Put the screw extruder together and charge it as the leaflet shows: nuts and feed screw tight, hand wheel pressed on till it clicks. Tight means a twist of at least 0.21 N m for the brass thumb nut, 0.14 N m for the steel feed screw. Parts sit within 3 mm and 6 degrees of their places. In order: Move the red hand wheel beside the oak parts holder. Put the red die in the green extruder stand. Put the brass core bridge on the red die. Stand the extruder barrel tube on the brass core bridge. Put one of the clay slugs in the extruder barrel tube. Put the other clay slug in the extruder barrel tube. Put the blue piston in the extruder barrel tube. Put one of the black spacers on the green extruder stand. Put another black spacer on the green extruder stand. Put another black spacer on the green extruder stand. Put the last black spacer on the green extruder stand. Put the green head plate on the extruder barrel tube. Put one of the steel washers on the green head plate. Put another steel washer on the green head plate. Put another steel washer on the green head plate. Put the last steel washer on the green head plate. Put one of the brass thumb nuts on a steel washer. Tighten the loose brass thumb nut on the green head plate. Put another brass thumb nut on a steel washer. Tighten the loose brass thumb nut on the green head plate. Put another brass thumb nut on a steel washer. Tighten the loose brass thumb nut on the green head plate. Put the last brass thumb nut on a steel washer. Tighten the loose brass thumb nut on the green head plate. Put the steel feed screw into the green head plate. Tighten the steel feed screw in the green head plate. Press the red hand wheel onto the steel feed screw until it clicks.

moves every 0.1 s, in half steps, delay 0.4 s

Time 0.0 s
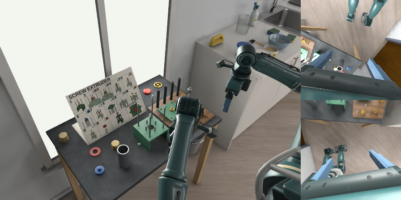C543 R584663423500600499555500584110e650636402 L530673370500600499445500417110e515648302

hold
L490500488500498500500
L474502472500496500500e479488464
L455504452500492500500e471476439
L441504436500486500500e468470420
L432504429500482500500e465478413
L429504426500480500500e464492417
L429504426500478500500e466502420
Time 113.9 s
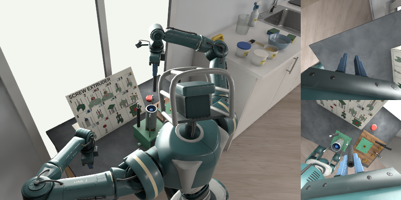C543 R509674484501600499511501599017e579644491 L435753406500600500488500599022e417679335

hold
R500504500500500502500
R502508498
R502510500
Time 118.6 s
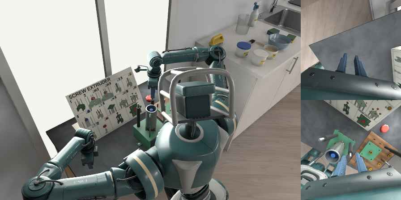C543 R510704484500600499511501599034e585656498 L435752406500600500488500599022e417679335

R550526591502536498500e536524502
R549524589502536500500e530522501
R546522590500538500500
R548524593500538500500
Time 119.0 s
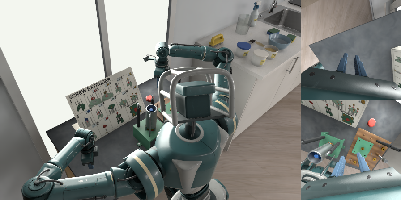C543 R519705501499600499528502596036e593660499 L435752406500600500488500599022e417679335

R548528591502534498500
R549534589502532498500
R541548575502528500500e503516505
R528568553502520500500
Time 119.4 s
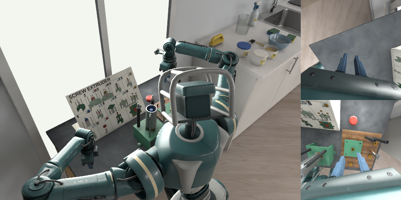C543 R531711524499600499557501582036e601666499 L435752406500600500488500599022e417679335

R514570528502512500500
R504558511500506500500
R500538502
hold
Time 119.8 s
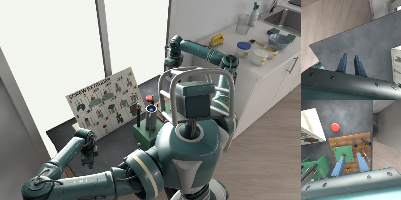C543 R539718540500600499573500568036e602669500 L435752406500600500488500599022e417679335

hold
hold
hold
R500514500
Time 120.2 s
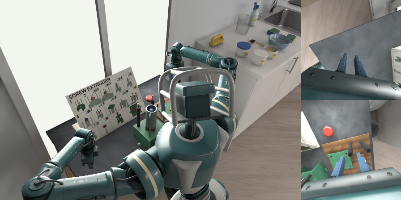C543 R541731544500600500577500564036e603674501 L435752406500600500488500599022e417679335

R498528500
R498540500
R498542500
R500536500
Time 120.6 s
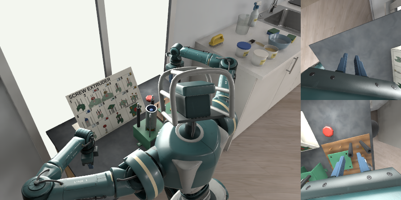C543 R541732544500600500577500564036e603674501 L435752406500600500488500599022e417679335

R500528500e498504502
R500516500e498496500
Re500500500
R500500500
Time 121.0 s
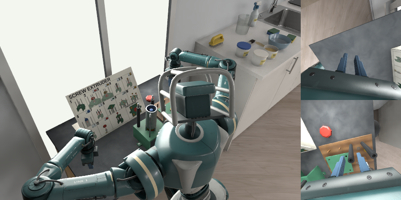C543 R541740543500600500577500564036e603677501 L435752406500600500488500599022e417679335

hold
hold
R500500500500500500464
hold
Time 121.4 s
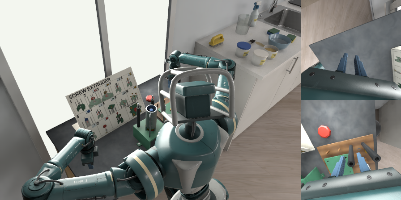C543 R541742543500600500577500564036e602677502 L435752406500600500488500599022e417679335

hold
hold
hold
hold
R500488500
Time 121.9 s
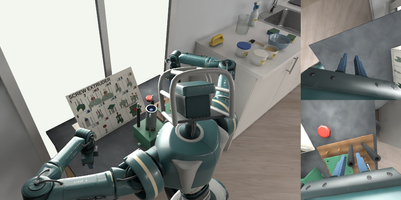C543 R541742543500600500577500564027e602677501 L435752406500600500488500599022e417679335

R500464500
R500440498
R498422500
R500422500e497468493
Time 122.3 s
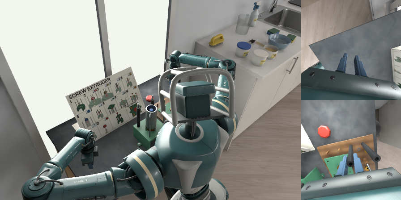C543 R541742543500600500577500564017e602677501 L435752406500600500488500599022e417679335

R500436500
R500458498
R500482500
hold
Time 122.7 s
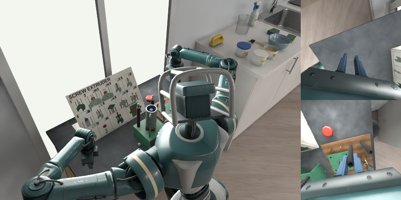C543 R541729543499600500577500564017e603672500 L435752406500600500488500599022e417679335

hold
hold
R496478489500498500500
R490456476500492500500
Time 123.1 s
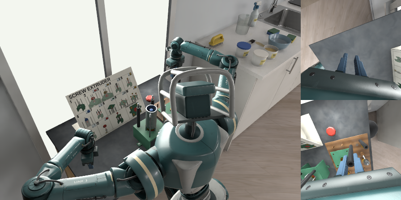C543 R541721543500600500577500564017e602670500 L435752406500600500488500599022e417679335

R480444448500484500500
R471446425500476500500
R467450412500468500500
R466454408500462500500e497474491
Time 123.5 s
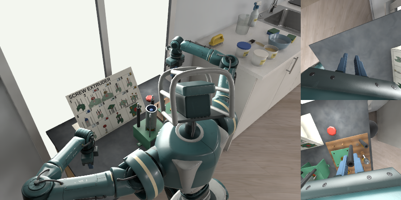C543 R540718542500600500576500565017e602670500 L435752406500600500488500599022e417679335

R464454405498458500500e489470492
R464456405498456500500e483472495
R464456405498452500500e481472495
R464456405498450500500
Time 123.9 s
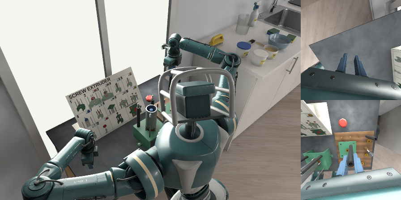C543 R533705523500600501558500582017e603664498 L435753406500600500488500599022e417679335

R462456405500450500500
R462458405500450500500
R464458405498452500500
R464456405498452500500e454460487
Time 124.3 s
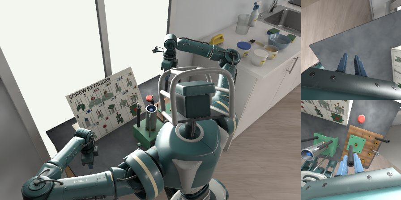C543 R526696502500600500526500597017e598658497 L435752406500600500488500599022e417679335

R464456405498454500500e451456480
R464456405498456500500
R464456405500458500500
R464460407500462500500
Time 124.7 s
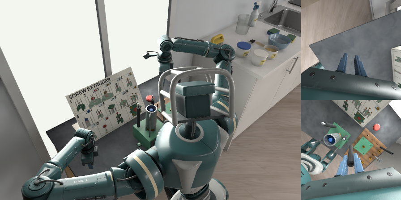C543 R519688484500600500493500600017e592653496 L435752406500600500488500599022e417679335

R466466410498470500500e442464469
R470476418498476500500e450468468
R479498442500484502500
R489520470500492502500
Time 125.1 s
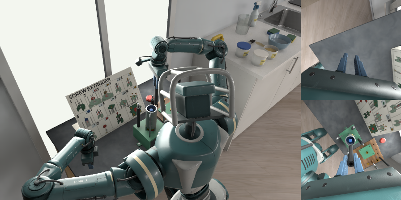C543 R510677461501600500458500591017e576642490 L435752406500600500488500599022e417679335

R495518491
hold
R500500500
hold
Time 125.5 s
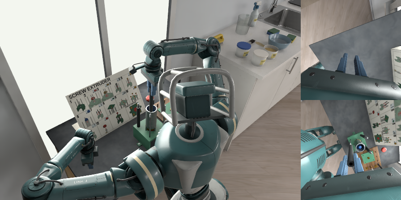C543 R505676448500600500447500585017e568638485 L435752406500600500488500599022e417679335

R502502500
R502506502
R502512502
R500514502
R498512500
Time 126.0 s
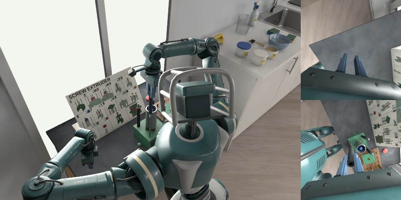C543 R505677448500600499447501585017e568638485 L435752406500600500488500599022e417679335

R498510500
R500510500
R502508500
hold
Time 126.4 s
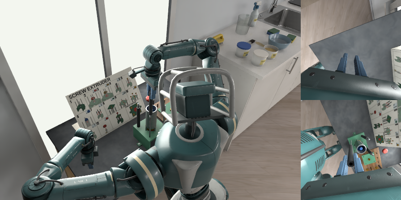C543 R505679448500600499447501585017e568639486 L435752406500600500488500599022e417679335

hold
hold
R500510500
R500520500
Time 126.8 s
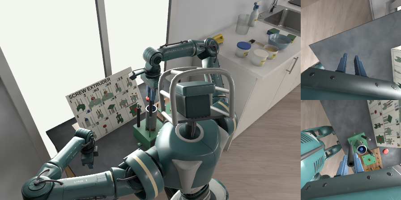C543 R505681448500600499447501585017e568640487 L435752406500600500488500599022e417679335

R500524500
R500522500
R500514500
hold
hold
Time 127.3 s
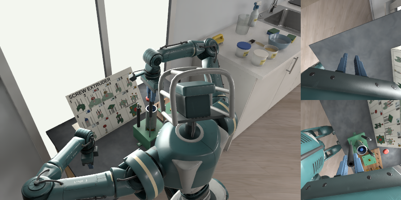C543 R505684448500600499447501585017e568641488 L435752406500600500488500599022e417679335

hold
R500518500e502502500
R500542500e501508506
R500564500e496518514
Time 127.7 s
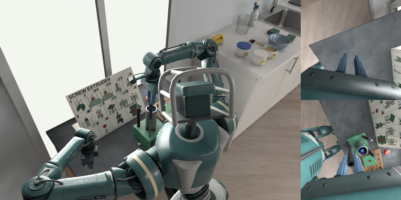C543 R505686448500600499447501585017e567642488 L435752406500600500488500599022e417679335

R500578500e491526519
R500586500e489528519
R502586500e487528516
R502582500e486528514
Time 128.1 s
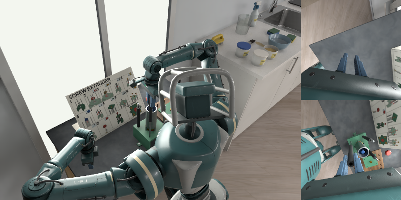C543 R505695448500600499447501585017e567644490 L435752406500600500488500599022e417679335

R500576500e484528512
R500560500e486522510
R500540500e491516507
R500520500e495508503
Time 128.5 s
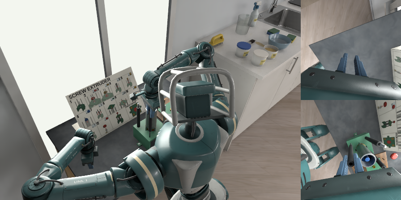C543 R505713448500600499447501585017e564650494 L435752406500600500488500599022e417679335

Re498502500
hold
hold
R502504500498498500515
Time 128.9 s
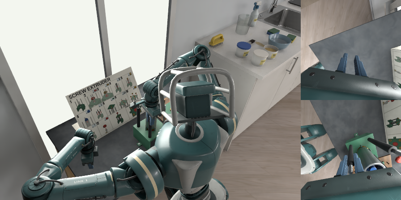C543 R505722448500600499447501585018e562654495 L435753406500600500488500599022e417679335

R502504500498498500511
R500504500500500500500
hold
R500486500
R500460500
R500432500
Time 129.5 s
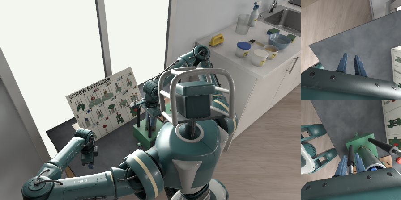C543 R505723448500600499446501584028e562654495 L435753406500600500488500599022e417679335

R500410500e519464483
R509418520500504498508
R525452557500514498500
R539486585500522500500
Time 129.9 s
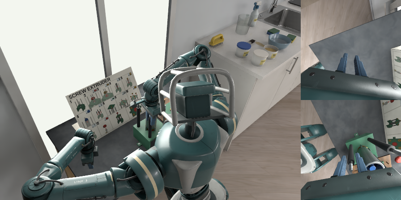C543 R505717448500600499447501585028e564651494 L435752406500600500488500599022e417679335

R544508596500528500500
R544518596500532500500e578532516
R542522596500536500500e575530510
R542522594502538500500
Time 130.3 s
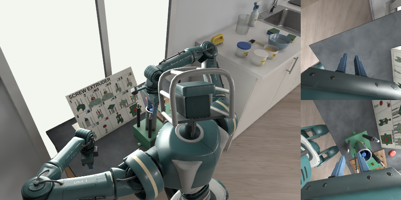C543 R508704453501600499451501587036e571649494 L435753406500600500488500599022e417679335

R541520589502538498500
R538520583502538498500
R536520581502538500500
R536518581500538500500
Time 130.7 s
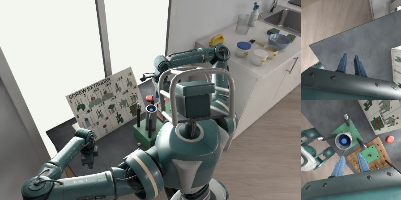C543 R518707477500600498476501597036e592658498 L435752406500600500488500599022e417679335

R536518579500538500500e535520495
R536518579502536498500e529514494
R536518579502536498500e525516496
R536518579500538500500e521518497
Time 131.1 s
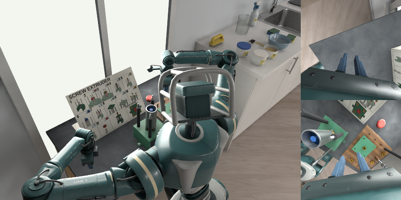C543 R527711495500600499505501600036e602665498 L435752406500600500488500599022e417679335

R536520583502538500500e516518499
R537520585502538500500e510514500
R541520587500538500500e506512501
R542522592502536500500e502510502
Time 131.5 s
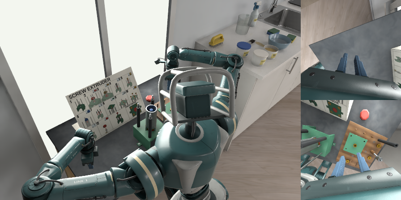C543 R534715512500600499532501595036e608669497 L435752406500600500488500599022e417679335

R542526594502534498500
R540528591502530498500
R537530585502526500500
R530534566502518500500
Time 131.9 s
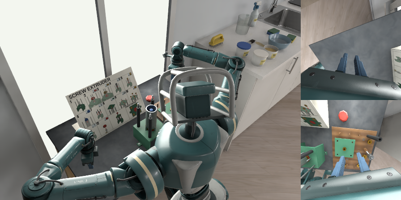C543 R543720531500600499558501581036e610671497 L435752406500600500488500599022e417679335

R516538537502510500500
R506530515
R501514504500502500500
hold
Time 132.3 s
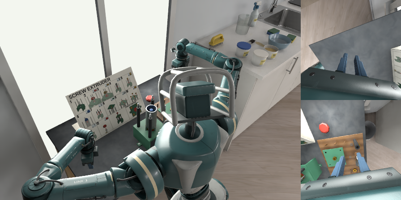C543 R552726550500600500575500567036e606674499 L435752406500600500488500599022e417679335

R498500500
hold
hold
R498514500
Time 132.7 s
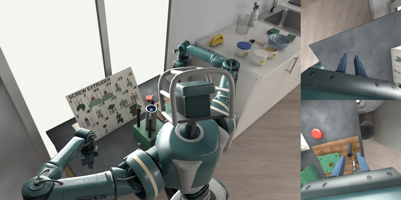C543 R553731553500600500577500564036e606676500 L435752406500600500488500599022e417679335

R496528499
R496538501e496502501
R496540501e496504501
R498536500
R498530498
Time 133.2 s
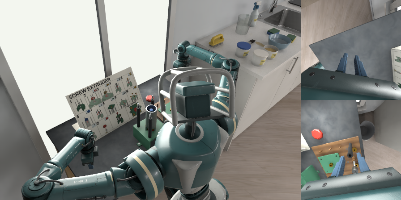C543 R553733553500600500577500564036e606677500 L435752406500600500488500599022e417679335

R500516500
hold
hold
R500500500500500500464
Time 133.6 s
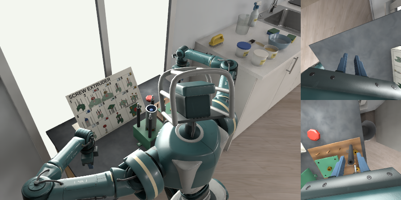C543 R552742553500600500577500564036e605678501 L435752406500600500488500599022e417679335

hold
hold
hold
hold
hold
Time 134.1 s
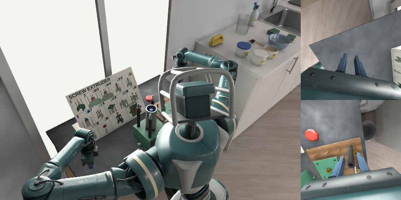C543 R552743553500600500577500564030e605678501 L435752406500600500488500599022e417679335

R500496500
R500476500
R500452500
R500430500
R500420500
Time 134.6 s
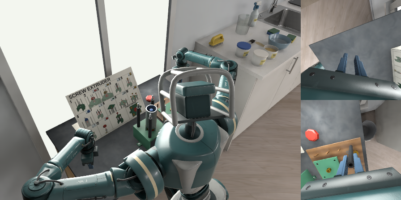C543 R552743553500600500577500564017e605678501 L435752406500600500488500599022e417679335

R500428500
R498446500
R500470500e496484497
R500490500
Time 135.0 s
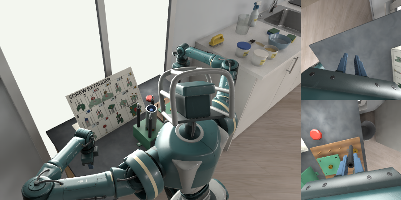C543 R552731553500600500577500564017e605675500 L435752406500600500488500599022e417679335

hold
hold
R497478491500496500500
R493456479500494500500
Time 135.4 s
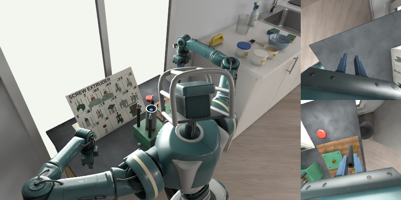C543 R552721553500600500577500564017e604672500 L435752406500600500488500599022e417679335

R485446453500486500500
R477448430500478500500
R473450417500470500500
R473454413498466500500e514482488
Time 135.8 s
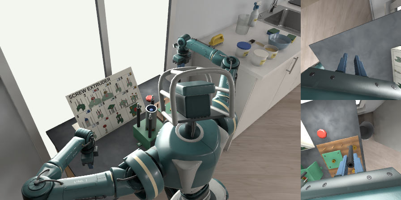C543 R552718552500600500575500566017e605670499 L435752406500600500488500599022e417679335

R475458415498466500500e510480489
R474460419498464500500
R474462423498462500500
R475464425498464500500
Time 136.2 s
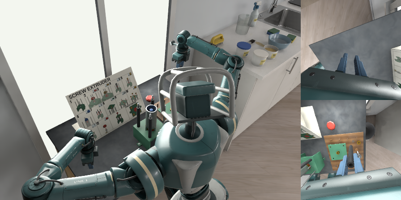C543 R547708539500600501565499576017e608669497 L435752406500600500488500599022e417679335

R477466428498464500500
R477464428498464500500
R477464428500464500500e487474494
R477466428500464500500e485472494
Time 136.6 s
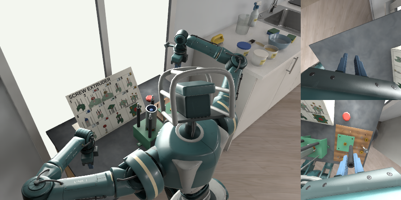C543 R542699521500600500542500591017e609665496 L435752406500600500488500599022e417679335

R477466428498464500500e481472495
R475464427498464500500
R476462423498464500500
R474460421498464500500
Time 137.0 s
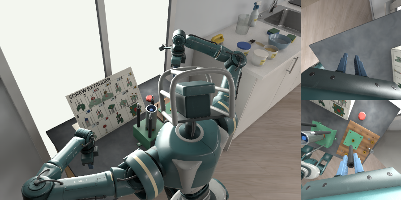C543 R536691504500600500512500599017e606659494 L435753406500600500488500599022e417679335

R473458415500464500500
R472460410500466500500e460456484
R471466414498472500500e461456480
R474474423498478500500
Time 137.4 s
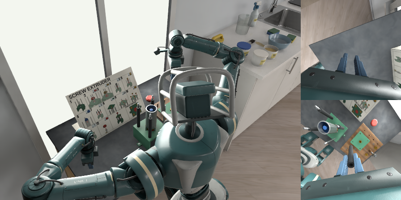C543 R532684489501600500488500599017e602654494 L435752406500600500488500599022e417679335

R484498447500486500500
R492520472500494502500
R497520491498498502500
hold
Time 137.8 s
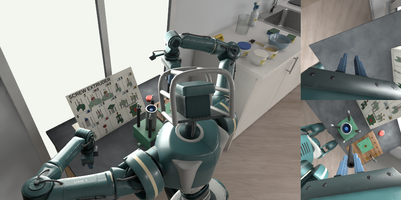C543 R525675469501600500462501593017e591643489 L435753406500600500488500599022e417679335

hold
hold
R500504500
R500508500
